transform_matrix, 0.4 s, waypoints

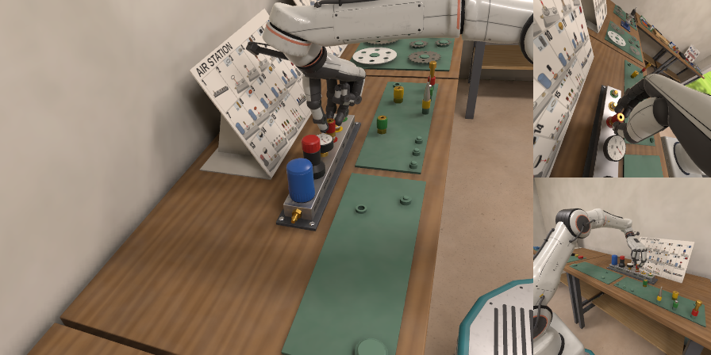R 665 -69 88, 0 0 -100, -30 -95 0, 20, tips 21 46 176, 34 87 178, 8 86 178, -15 61 79, -31 59 72. Base. Camera 396 801 598, 38 -72 -58, -92 -37 -13
matrix: 0.953 -0.301 0.000 0.665 -0.301 -0.953 -0.003 -0.069 0.001 0.002 -1.000 0.088; gripper: 0.020; thumb: 0.021 0.046 0.176; index: 0.034 0.087 0.178; middle: 0.008 0.086 0.178; ring: -0.015 0.061 0.079; little: -0.031 0.059 0.072
base: 0.000 0.000 0.000

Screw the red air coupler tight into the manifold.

matrix: 0.964 0.267 0.002 0.665 0.267 -0.964 -0.002 -0.069 0.002 0.002 -1.000 0.088; gripper: 0.026; thumb: 0.021 0.043 0.176; index: 0.034 0.090 0.178; middle: 0.008 0.089 0.178; ring: -0.015 0.060 0.081; little: -0.031 0.058 0.074
